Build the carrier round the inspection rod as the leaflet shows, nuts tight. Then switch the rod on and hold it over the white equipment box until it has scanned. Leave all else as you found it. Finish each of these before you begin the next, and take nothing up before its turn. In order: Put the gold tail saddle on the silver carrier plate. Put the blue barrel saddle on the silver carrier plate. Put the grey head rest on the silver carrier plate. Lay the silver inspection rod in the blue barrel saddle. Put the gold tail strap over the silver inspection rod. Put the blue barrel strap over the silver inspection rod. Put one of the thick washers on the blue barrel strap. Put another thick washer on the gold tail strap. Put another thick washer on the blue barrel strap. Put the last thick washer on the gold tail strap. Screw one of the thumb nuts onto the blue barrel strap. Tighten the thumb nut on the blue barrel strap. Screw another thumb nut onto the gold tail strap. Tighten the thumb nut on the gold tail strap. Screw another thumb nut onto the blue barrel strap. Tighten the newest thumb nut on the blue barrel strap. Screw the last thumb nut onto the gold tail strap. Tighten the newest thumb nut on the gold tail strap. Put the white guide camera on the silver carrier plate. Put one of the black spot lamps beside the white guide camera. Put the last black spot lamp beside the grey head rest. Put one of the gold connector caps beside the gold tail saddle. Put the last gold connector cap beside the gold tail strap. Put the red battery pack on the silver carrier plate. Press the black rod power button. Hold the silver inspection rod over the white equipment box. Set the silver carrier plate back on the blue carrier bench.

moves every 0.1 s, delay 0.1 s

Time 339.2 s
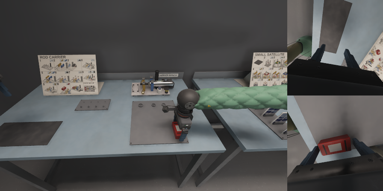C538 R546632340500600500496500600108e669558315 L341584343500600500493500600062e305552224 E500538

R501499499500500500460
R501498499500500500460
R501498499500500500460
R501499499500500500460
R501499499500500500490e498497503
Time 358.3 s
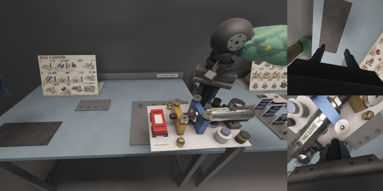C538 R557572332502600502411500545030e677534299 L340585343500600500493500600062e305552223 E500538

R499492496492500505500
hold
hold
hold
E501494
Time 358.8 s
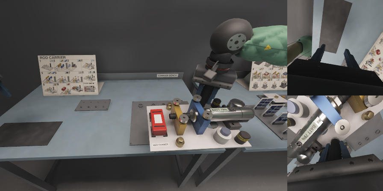C538 R557572331501600501411500545030e677535299 L340585343500600500493500600062e305552223 E500538

R500491497493500504500 E501472
E501444
R500491497 E500425
E500428
E500450
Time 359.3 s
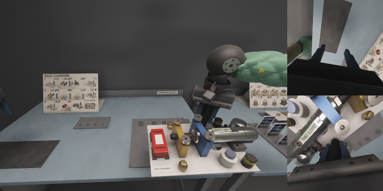C527 R557576330501600500411500545030e677539298 L341589343500600500494500600062e305556223 E500527

hold
hold
R500491497493500505500
hold
R500491497494500504500
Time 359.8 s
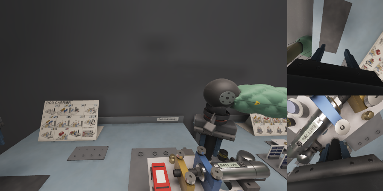C517 R557580330500600500411500545030e677543297 L341593343500600500494500600062e305560223 E500517

hold
hold
B500502503
B500506508
B499511514
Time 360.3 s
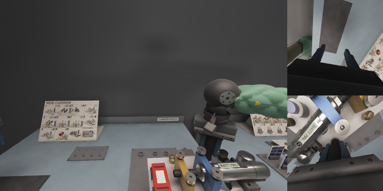C517 R557580330500600500411500545030e677543297 L341593343500600500494500600062e305560223 E500517

B498516520
B498520526
B498524533
B497528538
B497533543
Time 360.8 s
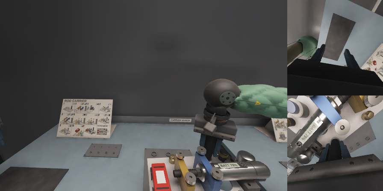C517 R557580330500600500411500545030e676543297 L341593343500600500494500600062e304560223 E500517

B496537549
B496540553
R498491496494500505500 B495544558
Re499498502 B494546561
R500491497495500505500e498498504 B494550567
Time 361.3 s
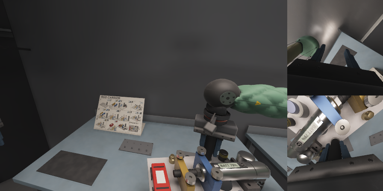C517 R557580330500600500411500545030e677543296 L341593342500600500494500600062e305560222 E500517

Re496497504 Le500500508 B494552569
B493555572
R499492495493500506500 B492556575
B492557576
B492559578
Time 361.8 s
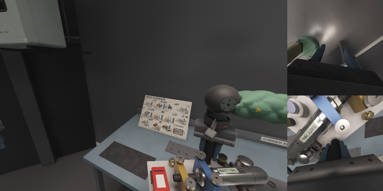C518 R557585329498600501411498545030e678547295 L341597342500600500494500600062e305563222 E500517

B492560580
R499491497495500504500 B492560580
B492562583
B491562582
R499491496494500505500 B491561581
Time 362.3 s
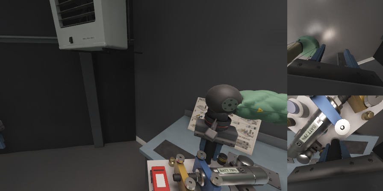C518 R557584330498600503411497545030e678546295 L341597342500600500494500600062e305564222 E500517

R499491496495500505500 B492559578
B492558578
R502492496495500504500 B492557576
R501491496 B493555573
R501491497495500505500 B493553571
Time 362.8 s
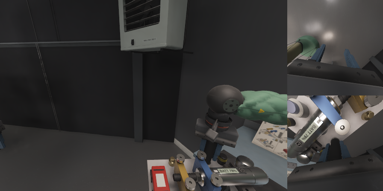C517 R557584330498600504411496546030e679547295 L341597342501600500494500600062e305564222 E500517

R498490497495500505500 B494549565
B494547563
R502492497495499504500 B494545560
B495541555
R499491496495500504500 B496537549
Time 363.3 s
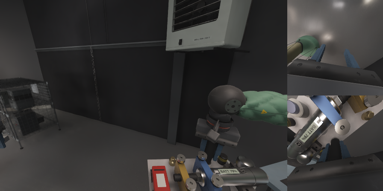C517 R557584330497600506411495545030e680547294 L341597342500600500494500600062e305564222 E500517

B497534545
B497529539
R501492498494500504500 B497525534
B498522528
R501491496495500504500 B499517522
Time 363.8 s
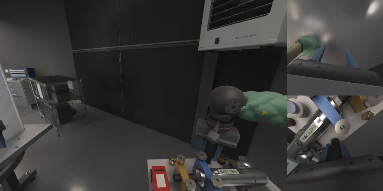C517 R558584330498600507411495545030e680547294 L342597343501600500494500600062e306564223 E500517

B499513517
B499508511
hold
B501501503
B504501504
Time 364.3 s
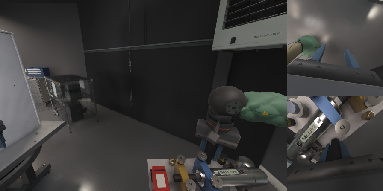C517 R558584330498600508411494545030e680547294 L342597343501600500494500600062e306564223 E500517

R498491498492500503500 B506502507
R497491499490500503500 B509503510
R497491498491500503500 B512503513
R498492498 B515504516
R500492497493500504500 B517506521
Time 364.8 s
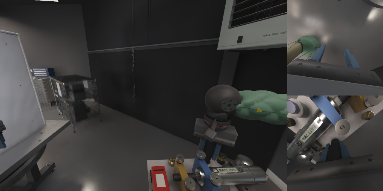C517 R557584330499600504411497545030e678547297 L341597343500600500494500600062e305564224 E500517

R500491497492500504500 B519507524
Re495499504 B522507526
R499491497 B525508529
R500491497493500504500 B528509533
R499491498492500504500 B529510536
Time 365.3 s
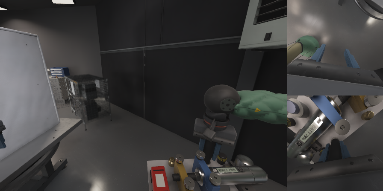C517 R557584330500600503411498545030e677547298 L341597343500600500494500600062e305564224 E500517

B531511538
B534512540
B536513544
B537513545
B539514546
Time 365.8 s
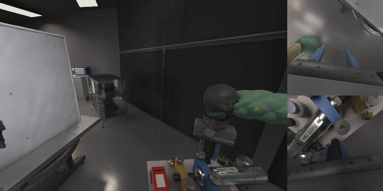C517 R557584330500600501411499545030e677547298 L341597343500600500494500600062e305564223 E500517

B540515548
B542515552
B543515552
B544516553
R500491497493500504500 B545517555
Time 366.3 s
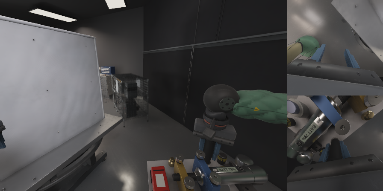C517 R557584330500600501411499545030e677547297 L341597343500600500494500600062e305564223 E500517

R499491497 B546517556
B547518557
B548518558
B548518558
B548518559
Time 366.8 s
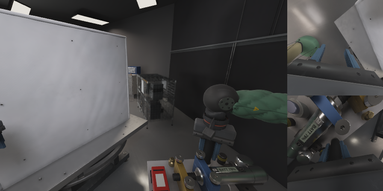C517 R557584330500600500411500545030e677547297 L341597343500600500494500600062e305564223 E500517

B547517558
B548517558
B549518559
B548518558
B546517556
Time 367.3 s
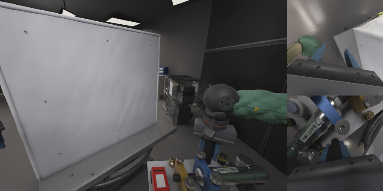C517 R557584330500600500411499545030e677547298 L340596343500600500493500600062e304564223 E500517

R499491496495500505500 B545517555
Re497500501 B545517555
Re496500503 B545516554
Re495499504 B543516553
Re495499504 B542515550
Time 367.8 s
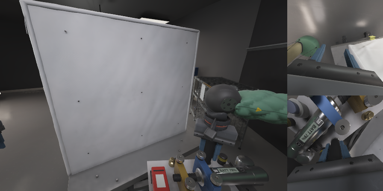C517 R557584330499600501411498545030e678547297 L341597342500600500494500600062e305564223 E500517

Re495499504 B540514547
Re495499504 B539514548
R500491496493500504500e494499503 B537514546
Re495500503 B535513542
B534512541
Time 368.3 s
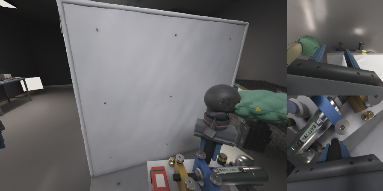C517 R557584330499600501411499545030e678546296 L341597342500600500494500600062e305564222 E500517

B531511538
B529510535
B527509532
B524508529
B521507526
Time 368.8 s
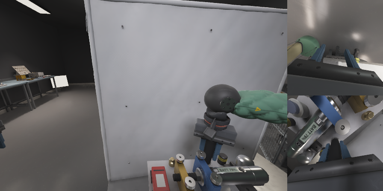C517 R557584330499600501411499545030e678546296 L341597342500600500494500600062e305564222 E500517

B519507523
B518506521
B514504517
B511504514
B509503510
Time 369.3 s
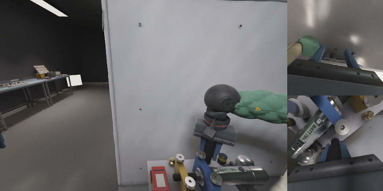C517 R557584330499600501411499545030e678546296 L341597342501600500494500600062e305564222 E500517

B507502507
B503501505
R500491498493500503500
hold
hold
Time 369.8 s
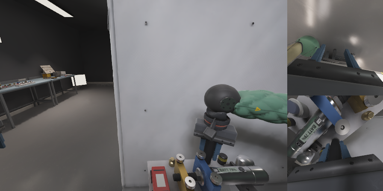C517 R557584330500600500411500545030e678546297 L341597342500600500494500600062e305564222 E500517

hold
hold
R501490499 L501498499
R501487498 L501495498
R500483497e498490503 L501490498e500492506
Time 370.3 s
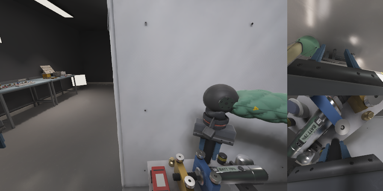C517 R557584330500600500411500545030e677546297 L341597343500600500494500600062e305564223 E500517

R500479497e498488503 L501485499e500486506
R500475497e498486502 L501482499e500481506
R501473496e498481502 L501480498e500479506
R500469497e498476502 L501476498e500477507
R500465497e498474503 L501471499e500474507
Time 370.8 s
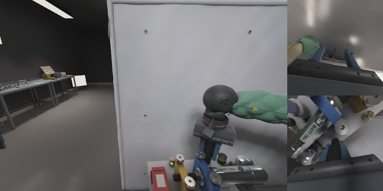C517 R557585330500600500411500545030e677546297 L341598342500600500494500600062e305565223 E500517

R500461497e498475503 L501469499e500474508
R500463497e498477503 L501470499e500476508
R500465497e498477504 L501471499e500476508
R501469497e498478503 L501475499e500477507
R501469497e498478503 L501476499e500477507
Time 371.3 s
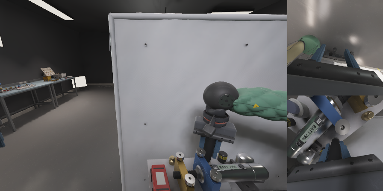C517 R557582330500600500411500545030e677545297 L341595343500600500494500600062e305564223 E500517

R500470497e498479503 L501476498e500477506
R500468497e498478504 L501475498e500476506
R500469496e498479503 L501476498e500477507
R501468496e498479503 L501475499e500477507
R501468497e498478503 L501475499e500477508
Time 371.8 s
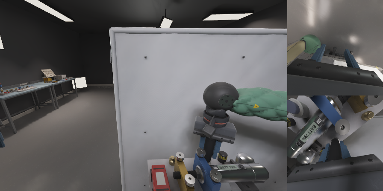C517 R557583330500600500411500545030e677545297 L341595342500600500494500600062e305564223 E500517

R501468497e498478504 L502475498e500477507
R500469497e498479504 L501476498e500477507
R500467497e498477504 L501474499e500476508
R500467497e498477504 L501474499e500476508
R501470497e498479503 L501476498e500477507
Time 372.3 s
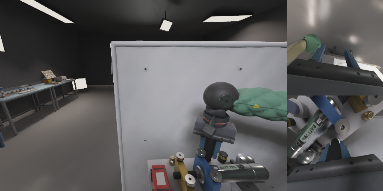C517 R557582330500600500411500545030e677545297 L341595342500600500494500600062e305564223 E500517

R501470497e498479503 L501476498e500477507
R501468496e498478504 L501475498e500477508
R500467496e498479504 L501475498e500477508
R500468497e498478504 L501475499e500476508
R500470497e498478504 L502476499e500477508
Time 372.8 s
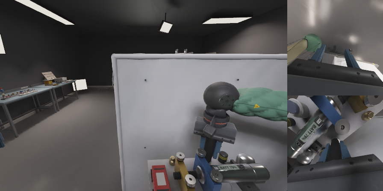C517 R557582330500600500411500545030e677545297 L341595342500600500494500600062e305564222 E500517

R501469497e498479504 L502475498e500477508
R501470496e498479504 L501477498e500477507
R501473496e498480503 L501480498e500476507
R500477497e499487503 L501484498e500480507
R500481497e497493503 L501488498e500488508
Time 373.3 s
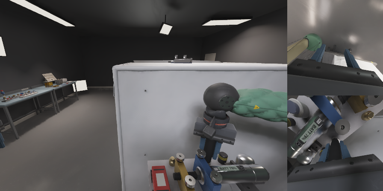C517 R557584330500600500411500545030e678545297 L341596342500600500494500600062e305564222 E500517

R501485497e497497502 L501492499e500494508
Re498498503
R500490497
hold
hold
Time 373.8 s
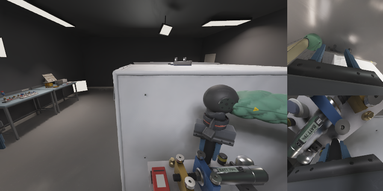C517 R557585330500600500411500545030e678547297 L341598342500600500494500600062e305565222 E500517

R501482497
R501472497
R500460498
R500452499
R500443500e492478504
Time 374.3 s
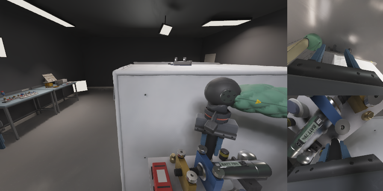C517 R557577330500600499411500545030e677544297 L341597342500600500494500600062e305565222 E500517

R500439500
R501436500
R501435500e489477505
R501435500
R501434500
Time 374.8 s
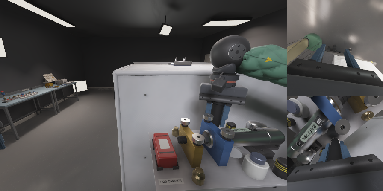C517 R558549331500600498410501544030e673532298 L341597342500600500494500600062e305565222 E500517

R501434501e485475508
R501436501
R501434500496502504500
R500434499e484470503
R501436501e486458489
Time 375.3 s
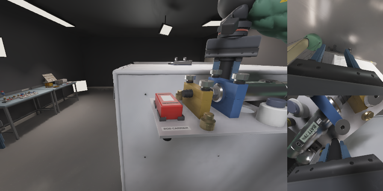C517 R558518333500600498411501545030e667518301 L341597342500600500494500600062e305565222 E500517

R501438504e486452480
R501440512e482451480
R501443521e478454485
R501453534e475462495
R501463544e473469504
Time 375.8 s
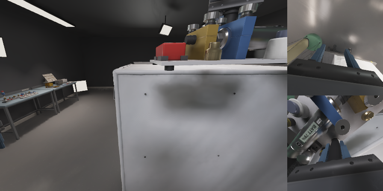C517 R558489340500600498410501545030e659493291 L341597342500600500494500600062e305565222 E500517

R501474551e471471506
R501480554e468470505
R502484553e467478513
R501485549e465481516
R501486549e463486523
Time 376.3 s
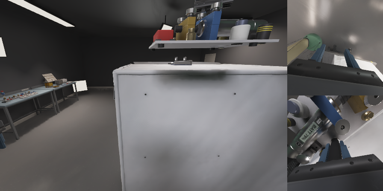C517 R558480368499600499411500545030e645477290 L341597342500600500494500600062e305564222 E500517

R501485550e462493532
R500487551e457492532
R500488553e454493532
R501487553e453501538
R501487552e451508544
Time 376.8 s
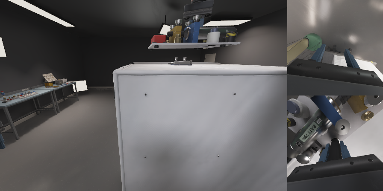C517 R558477397499600499411500545030e627470300 L341597342500600500494500600062e305565221 E500517

R500488546e452512542
R501489538e454514537
R502488525e458514531 Le500503510
R502488514e463515526
R501488504e469514521
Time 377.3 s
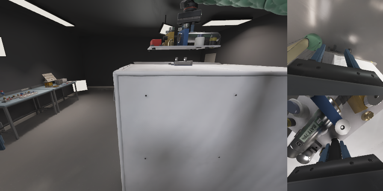C518 R558477421499600500411499545030e610472314 L342599341500600500494500600062e306565219 E500517

Re476512517
Re478512515
Re477512515
hold
hold
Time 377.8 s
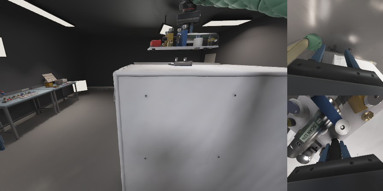C518 R558476424499600500411499545030e608473316 L342599341500600500494500600062e306566220 E500517

hold
hold
hold
hold
hold
